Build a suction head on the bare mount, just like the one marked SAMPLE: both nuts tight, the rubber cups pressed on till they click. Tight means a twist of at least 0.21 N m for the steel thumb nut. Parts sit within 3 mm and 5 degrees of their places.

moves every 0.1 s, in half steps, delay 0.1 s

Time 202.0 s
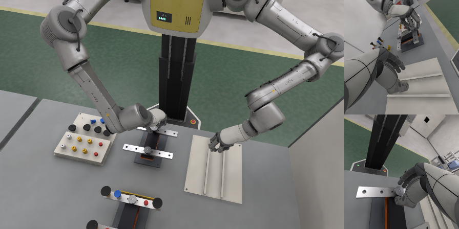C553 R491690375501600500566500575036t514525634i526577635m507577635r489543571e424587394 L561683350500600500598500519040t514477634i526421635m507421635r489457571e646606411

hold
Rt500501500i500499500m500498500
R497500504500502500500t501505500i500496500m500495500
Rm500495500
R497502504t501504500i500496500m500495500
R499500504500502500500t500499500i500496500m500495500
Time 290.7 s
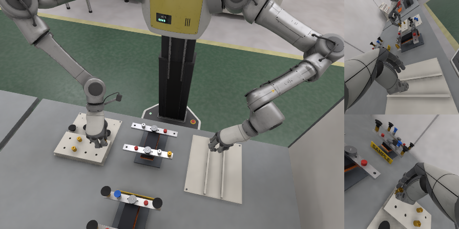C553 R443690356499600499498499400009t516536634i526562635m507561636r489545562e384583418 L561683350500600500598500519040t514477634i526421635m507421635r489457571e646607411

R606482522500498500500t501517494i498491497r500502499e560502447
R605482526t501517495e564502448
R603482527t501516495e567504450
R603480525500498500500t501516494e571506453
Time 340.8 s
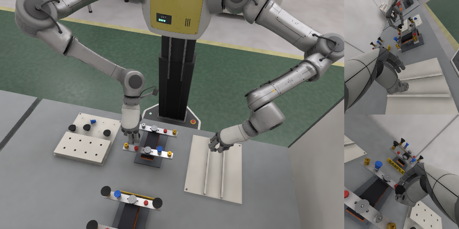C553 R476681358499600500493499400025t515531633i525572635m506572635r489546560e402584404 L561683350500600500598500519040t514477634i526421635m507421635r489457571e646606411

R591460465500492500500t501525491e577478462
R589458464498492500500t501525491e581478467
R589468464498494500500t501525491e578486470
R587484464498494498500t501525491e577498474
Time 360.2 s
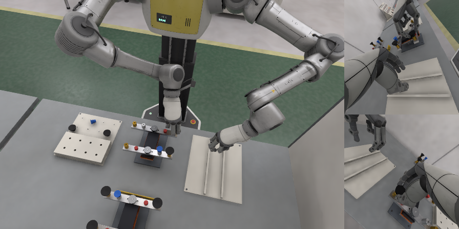C553 R514683370502600497501497400025t515530633i526571635m507571635r489546560e434590392 L561683350500600500598500518040t514477634i526421635m507421635r489457571e646606410

Rt497527491
Rt497527491
R497502504497500495500t497527491
R495504503t497527491
R495502503497500495500t497527491
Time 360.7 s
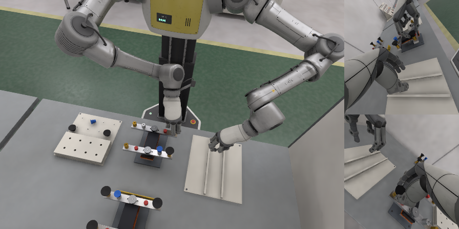C553 R514683371504600496501496400025t515530633i526571635m507571635r489546560e433591392 L561683350500600500598500518040t514477634i526421635m507421635r489457571e646606411

Rt497527491
Rt497527491
Rt497527491
Rt497520494i499489497m500490497
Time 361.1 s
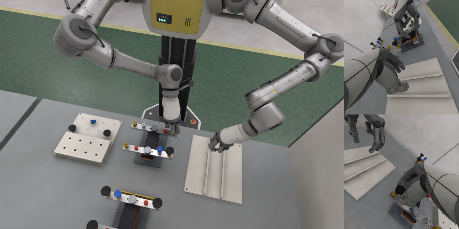C553 R513684371505600495501495400025t515530633i526571635m507571635r489546560e432592392 L561683350500600500598500518040t514477634i526421635m507421635r489457571e646606411

Rt499507498i500496499m500497499
Rt500499500i500501500m500501500
hold
Ri499501500m500501500
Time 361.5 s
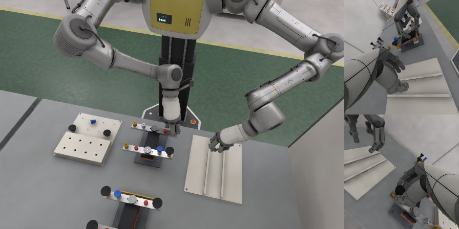C553 R513684371505600495501495400028t515528634i526572635m507572635r489546560e432592392 L561683350500600500598500519040t514477634i526421635m507421635r489457571e646606411

Rt500500499i499501500m500501500
Rt500498500i500503500m500503500
Rt499494500i500507500m500507500r500499503
Rt499493501i500508500m500507500r500498506
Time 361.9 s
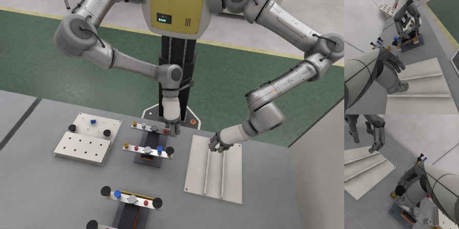C553 R514684371506600495501495400032t515526633i526574635m507575635r489546560e432592392 L561683350500600500598500518040t514477634i526421635m507421635r489457571e646606411

Ri500505500r500498508
Rt500498500r500498507
Rr500499505
R495494503
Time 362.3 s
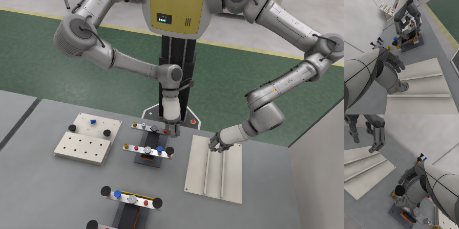C553 R513684371506600495501495400044t514521634i526581636m507581635r489543570e432592392 L561683350500600500598500519040t514477634i526421635m507421635r489457571e646606411

R485472504500496500500e488466500
R469452505500492502500r500500501e469448505
R436466508500480502500e428458518
R405494508500470502500e395472535
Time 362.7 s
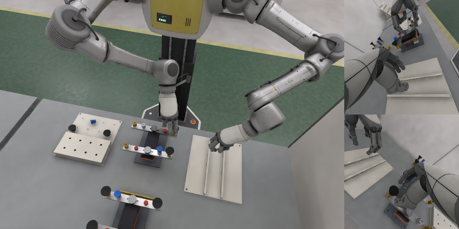C553 R509677371505600495506494400044t514521634i526581636m507581635r489543571e428586393 L561683350500600500598500518040t514477634i526421635m507421635r489457571e646606410

R389508510500466502500e382480549
R385512511500464502500e383480559
R388516514502464502500e391486567
R390518514502466502500e397486572
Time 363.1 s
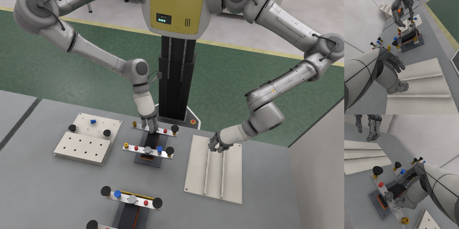C553 R485679373504600495532494405044t514521634i526581636m507581635r489543571e404581403 L560682350500600500598500518040t514477634i526421635m507421635r489457571e646606411

R390518514500466502500e406486576
R388516514500464502500
R388516516502464502500
R388518518502466502500
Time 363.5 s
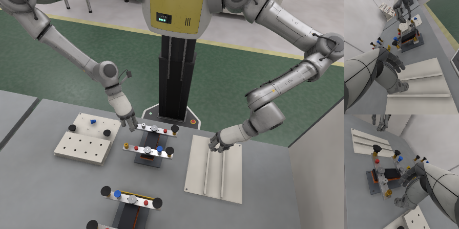C553 R462683375503600496556495417044t514521634i526581636m507581635r489543571e384578419 L561683350500600500598500519040t514477634i526421635m507421635r489457571e646606411

R388516518502466502500
R388512516502464502500
R389512512502464502500
R389514510502466500500
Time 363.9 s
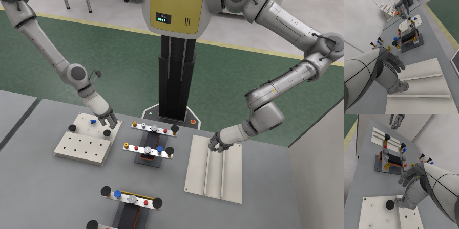C553 R435686379502600497578497438044t514521634i526581636m507581635r489543571e368580441 L560683350500600500598500519040t514477634i526421635m507421635r489457571e646606411

R389516510502466500500
R389516510502464502500
R390516512502466502500
R394518513502466502500
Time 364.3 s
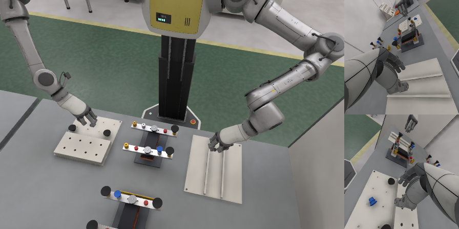C553 R414689381502600498591497458044t514521634i526581636m507581635r489543571e364583449 L560683350500600500598500519040t514477634i526421635m507421635r489457571e646606411

R401524512502468502500
R415536510502472502500
R448548508502484502500
R481552505502494502500
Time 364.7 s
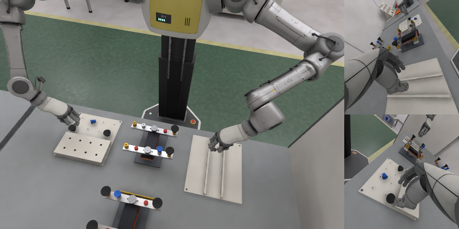C553 R393696383502600499598498479044t514521634i526581636m507581635r489543571e364589450 L560683350500600500598500519040t514477634i526421635m507421635r489457571e646606411

R498534502
hold
hold
hold
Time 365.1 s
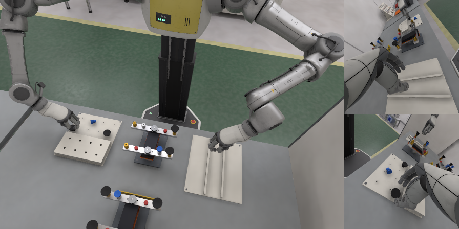C553 R392702383501600500598499480044t514521634i526581636m507581635r489543571e365594448 L560683350500600500598500518040t514477634i526421635m507421635r489457571e646606411

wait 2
R502498500
hold
R502498500
hold
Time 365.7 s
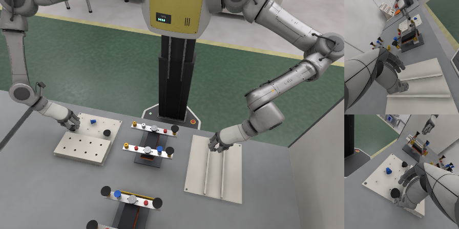C553 R393702383501600499598499480044t514521634i526581636m507581635r489543571e365594448 L560683350500600500598500519040t514477634i526421635m507421635r489457571e646606411

hold
R502516502
R501532504
R499530504
R498518502
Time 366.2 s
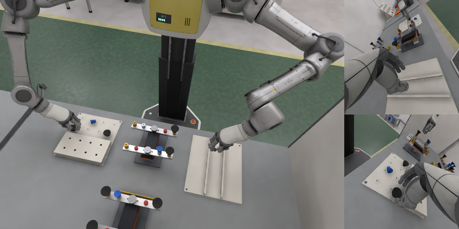C553 R393706383501600500598499480044t514521634i526581636m507581635r489543571e366598447 L560683350500600500598500519040t514477634i526421635m507421635r489457571e646606411

R499510504
R501504504
R502500502
hold
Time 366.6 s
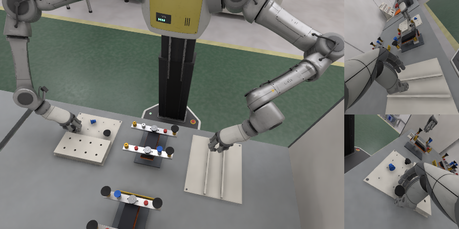C553 R392709383501600500598499480044t514521634i526581636m507581635r489543571e366600447 L560683350500600500598500519040t514477634i526421635m507421635r489457571e646606411

R500500502
hold
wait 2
Rt500503500i500496500m500497500
Rt501504500i500495500m500495500
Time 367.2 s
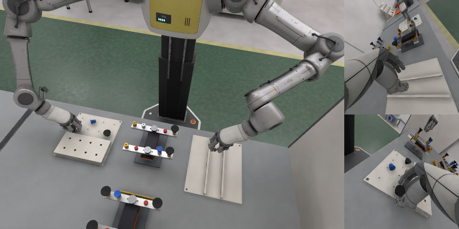C553 R392709383501600500598499480044t514521634i526581636m507581635r489543571e366600447 L560683350500600500598500519040t514477634i526421635m507421635r489457571e646606411

Ri500495500
Rt500503500i500495500m500495500
Rt500503500i500495500m500495500
Ri500495500m500495500
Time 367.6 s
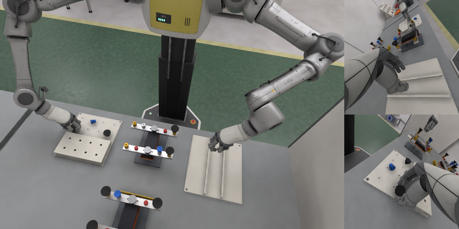C553 R392709383501600499598499480034t514525634i526575636m507576635r489543571e366600447 L560683350500600500598500519040t514477634i526421635m507421635r489457571e646606411

Rt500503500i500494500m500495500
Rt500499500i500494500m500495500
Rt500505499i499497499m500498499
Rt501517496i499494497m500495497r500501497
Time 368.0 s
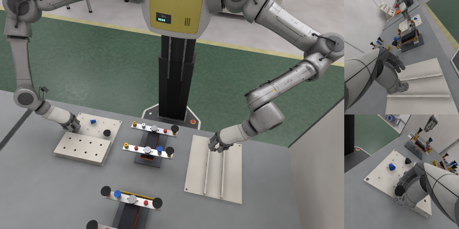C553 R392709383501600499598499480029t514525634i526569636m507570636r489543571e366600447 L560683350500600500598500519040t514477634i526421635m507421635r489457571e646606411

R502496502t503528492i498490496m499491496r500500497
R502494502t503529491i498487496m499489495r500500497
R506478499500502500500t502527492i498486496m499487495r500500497
R517452497500506500500t502526492i498485495r500500497
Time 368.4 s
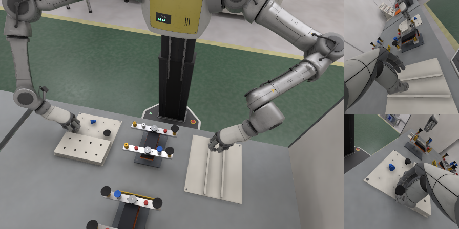C553 R392708383501600500598499480025t515529633i526570635m506570635r489543568e366598447 L560683350500600500598500519040t514477634i526421635m507421635r489457571e646606411

R532444489500516500500t502526492r500500497
R552454480500528500500t502526491r500501497
R565466474500536500500t502526491r500501497
R567472473500536500500t502526491r500501497
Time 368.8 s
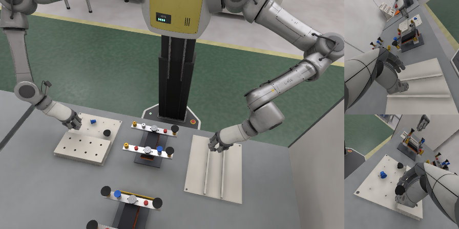C553 R399699380500600499595500468025t515528634i526569635m506569635r489544565e364592449 L560683350500600500598500519040t514477634i526421635m507421635r489457571e646606411

R567472473498536500500t502526491r500501497
R567472473498536500500t502526492
R567472473498536498500t502526492r500501499
R568472471498536498500t502526492r499501499
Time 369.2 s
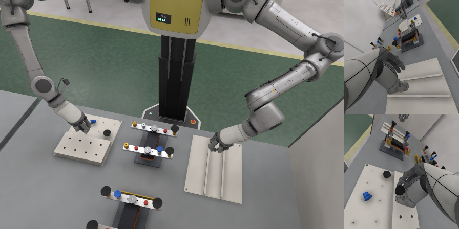C553 R414693374500600499582500443024t515529633i526569635m506569635r489545561e366586446 L560683350500600500598500519040t514477634i526421635m507421635r489457571e646606411

R567472473500536500500t502526491
R567472473500536500500t502526491r500501500
R565472472500536500500t501526491
R563474472500536502500t501526492
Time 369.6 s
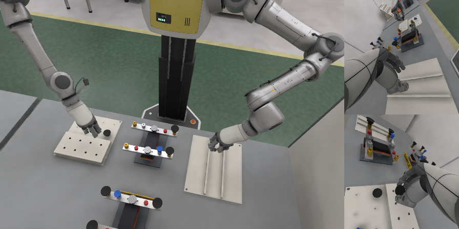C553 R429687367500600500563499422024t515529633i526569635m506569635r489546560e371579436 L560683350500600500598500519040t514477634i526421635m507421635r489457571e646606411

R565474472498536502500t501526492
R567472473498536500500t501526492
R567472473500536500500t501526491e552482444
R567472473500536502500t501526491e547496451
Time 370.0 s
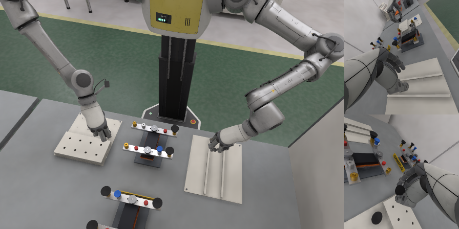C553 R443682360501600499539499408024t515529634i526569635m506569634r489547560e381571423 L560683350500600500598500518040t514477634i526421635m507421635r489457571e646606411

R565472474500536502500t501526492e548504453
R563474474500536502500t501526492e562498447
R555486477498530502500t501526492e559502451
R541508485498520502500t501526492e547518461
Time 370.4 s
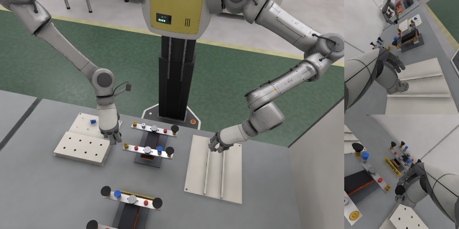C553 R457676354500600500512500401024t515529633i526569635m506569634r489547560e392570412 L560683350500600500598500519040t514477634i526421635m507421635r489457571e646607411

R524520492498512500500t501526492e533524473
R508520499t501526492m500489496e512522488
R499514504t501526492e505520495
R497510506500500500500t501526491e500514498
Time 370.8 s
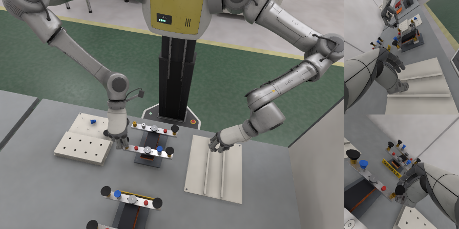C553 R463679351500600499501499400024t515529634i526569635m506569635r489547560e399573407 L561683350500600500598500519040t514477634i526421635m507421635r489457571e646606411

Rt501526491
R500500502t500526491i497485495
Rt500526491
Rt500526491
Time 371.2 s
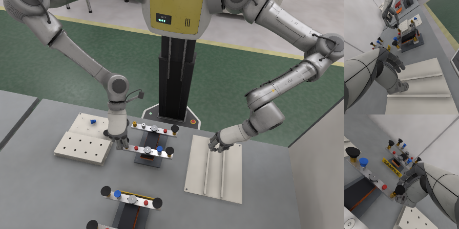C553 R463681352500600499501499400024t515529633i526569635m506569635r489547560e399575407 L561683350500600500598500519040t514477634i526421635m507421635r489457571e646607411

Rt500526491
Rt500526491
Rt500526491
R497498506t500526491
Rt500526491
R497498504t500526491
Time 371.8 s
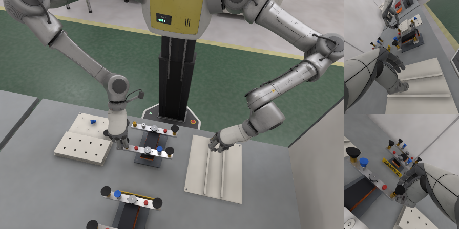C553 R463681352500600499501499400024t515529633i526569635m506569635r489547560e399575407 L561683350500600500598500518040t514477634i526421635m507421635r489457571e646607411

Rt500526491
Rt500526491
Rt500526491
R498502502502500498500t500526491
R498506502t500526491
R498508502t500526491
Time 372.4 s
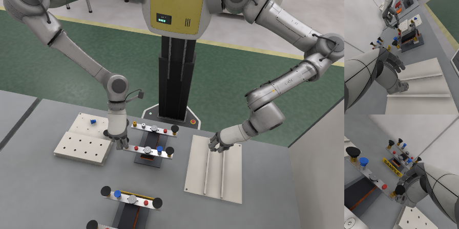C553 R463681352500600500501500400024t515529633i526569635m506569635r489547560e399575407 L561683350500600500598500519040t514477634i526421635m507421635r489457571e646607411

R497506504500500498500t499526491
R497506504t499526491
R497506504t499526491
Rt499526491
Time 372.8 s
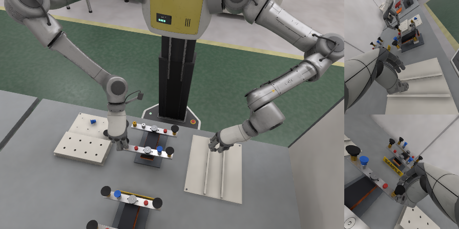C553 R463683352501600501501501400024t515529633i526569635m506570635r489547560e398577407 L561683350500600500598500519040t514477634i526421635m507421635r489457571e646607411

Rt499526491
Rt499526491
Rt499526491
Rt499526491m500488495
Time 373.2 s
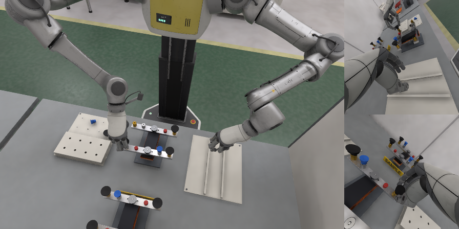C553 R463684352501600501501501400024t515529633i526569635m506570635r489547560e398577407 L561683350500600500598500519040t514477634i526421635m507421635r489457571e646607411

R500504502502500500500t499527491i497484495
R500508502504500501500t499527491
R500506502t499527491
Rt499527491
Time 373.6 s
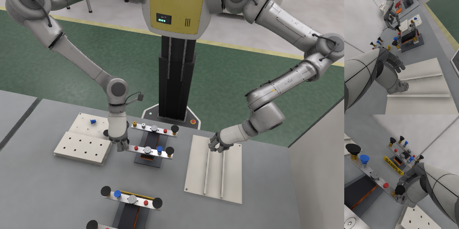C553 R463684352501600502501502400024t515529633i526569635m507569635r489547560e399577406 L561683350500600500598500519040t514477634i526421635m507421635r489457571e646607411

R497496504t499527491
R497490504t499527491
Rt499527491
Rt499527491
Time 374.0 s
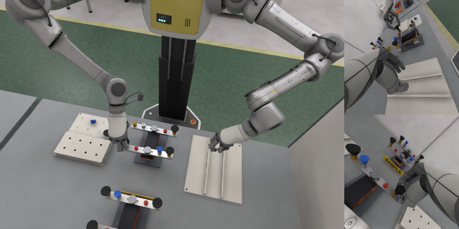C553 R463683352501600503501503400024t515529633i526569635m507569635r489547560e399576407 L560683350500600500598500518040t514477634i526421635m507421635r489457571e646607411

Rt499527491
Rt499527491
R498498502t499527491
R498502502t499527491
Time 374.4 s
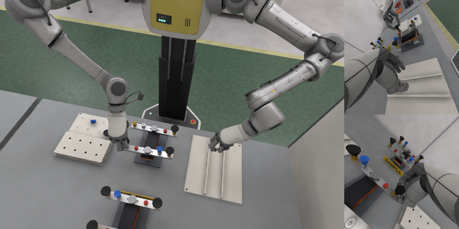C553 R463683352501600503501503400024t515529633i526569635m507569635r489547560e399576407 L561683350500600500598500519040t514477634i526421635m507421635r489457571e646607411

R498506502500500498500t499527491
Rt499527491
Rt499527491
Rt499527491
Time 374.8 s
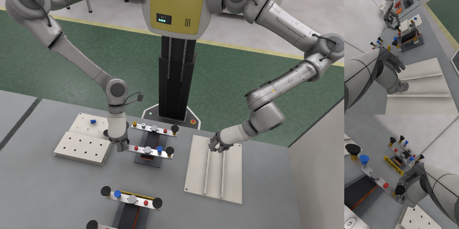C553 R463684352501600503501503400024t515529633i526569635m507569635r489547560e398577407 L561683350500600500598500519040t514477634i526421635m507421635r489457571e646607411

Rt499527491
Rt499521494i498488496m500491497
Rt499507498i499496499m500497499
Rt500499500i500501500m500501500
hold
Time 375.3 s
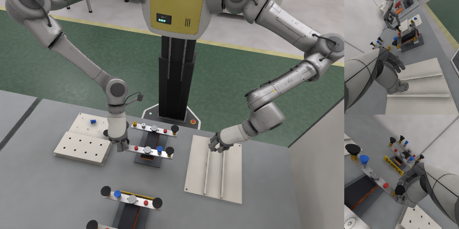C553 R463684352501600503501503400026t515528634i526569635m507570635r489547560e398577407 L561683350500600500598500519040t514477634i526421635m507421635r489457571e646607411

Ri500501500m500501500
Rt500500499i500501500m500501500
Rt500498500i500503500m500503500
Rt499494500i499509500m500507500r500499503
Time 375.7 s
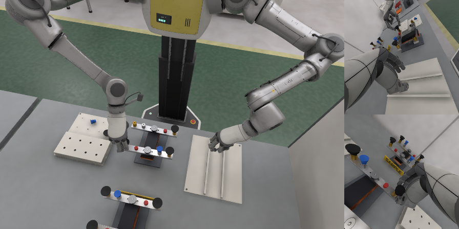C553 R463684352501600503501503400030t515526633i526572636m507572635r489547560e398577407 L561683350500600500598500518040t514477634i526421635m507421635r489457571e646607411

Rt499493501i499509500m500508500r500497506
Rt499495500r500497507
Rt500499500i500502500r500498507
hold
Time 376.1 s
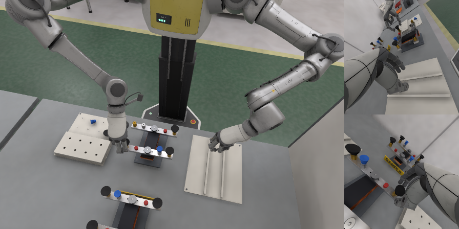C553 R463684352501600503501503400044t514520634i526581636m507580635r489544567e398577407 L561683350500600500598500519040t514477634i526421635m507421635r489457571e646607411

R497496504r500500503
R497482504e504482499
R500468502
R500464502
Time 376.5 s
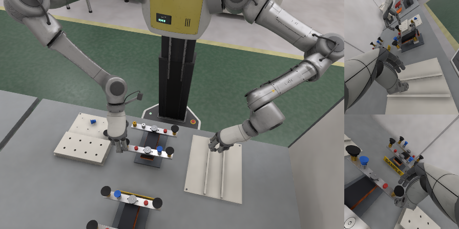C553 R463682352502600503501503400044t514521634i526581636m507580635r489543571e399575407 L561683350500600500598500519040t514477634i526421635m507421635r489457571e646606411

R500468502
R499480504
hold
hold
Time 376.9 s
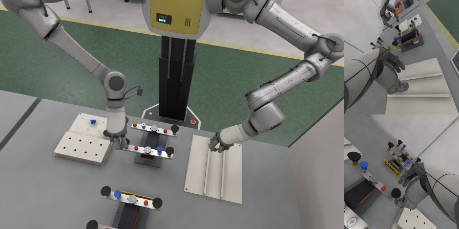C553 R463676352501600503501503400044t514521634i526581636m507580635r489543571e398570408 L561683350500600500598500519040t514477634i526421635m507421635r489457571e646606411

R498500502
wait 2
Rt500499500i500502500
Rt499493502i498509502m499491496
Rt497482502i495518502m498476478
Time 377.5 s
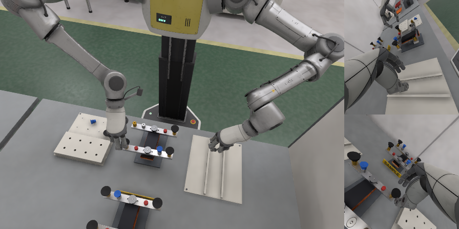C553 R463677352501600503501503400044t514521634i526581636m507580635r489543571e398570408 L561683350500600500598500519040t514477634i526421635m507421635r489457571e646606411

Rt496478500i493524499m499469458
Rt497478498i494521497m501479454
Ri495513497m501491474
Rt499493498m501499489
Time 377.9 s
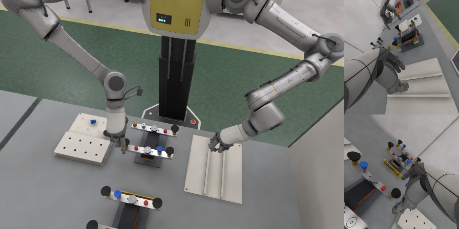C553 R463677352501600503501503400064t510497635i519607636m506548593r489543571e398570408 L561683350500600500598500519040t514477634i526421635m507421635r489457571e646606411

Rm500500495
hold
R486500510503496496500t501505501i500497501m500500498
R464502522506490489500t501509501i500493501
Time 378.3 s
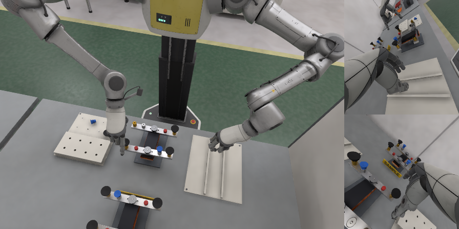C553 R463677352501600503501503400072t509490633i516611635m506547580r489543571e398570408 L561683350500600500598500519040t514477634i526421635m507421635r489457571e646606411

R441504535509486483500t502511501i500490501e441500549
R428506545512482478500t502511500i500490500
R423506548513480474500t502510500i500491500
R423508548511480473500t502510500i500490500
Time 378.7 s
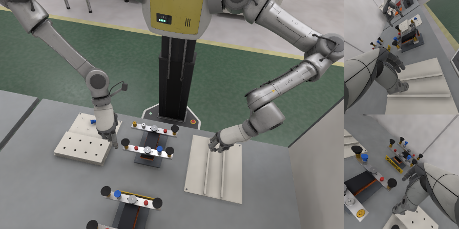C553 R453678358512599510512509401055t511503634i516600636m507547580r489543571e386570418 L560683350500600500598500518040t514477634i526421635m507421635r489457571e646607411

R425508548511480473500t502510500i500490499
R425508548511480471500t502511500i500491499
R425508548509480471500t502510500i500491500
R425506548507480471500t501509500i500490500
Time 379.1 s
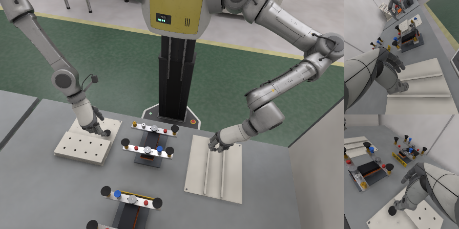C553 R437679369528594521529512405036t513515634i516587635m507547580r489543571e374571433 L560683350500600500598500519040t514477634i526421635m507421635r489457571e646607411

R423506548507482471500t499497500i500499500e481514529
R425508548507482471500t500505499i501492499m500500499r500500499e481528527
R427512547507482471500t500498500i500499500m500500501r500500501e482548525
R429518547505484468500t501503500i500496500m500500501r500500501e481568527
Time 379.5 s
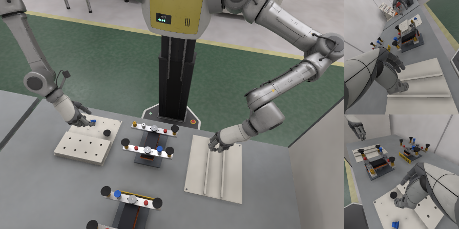C553 R421681379544585530544509411027t514520634i516580635m507547580r489543571e368573442 L560683350500600500598500519040t514477634i526421635m507421635r489457571e646607411

R438532542505486472500i500501500m500500501e487578516
R450550534504488478500t501512498i501489498m500500498r500500498e500582498
R465560525503492484500t500500501i499500500m500501500r500500499
R481564515501496492500t499499501i499502501
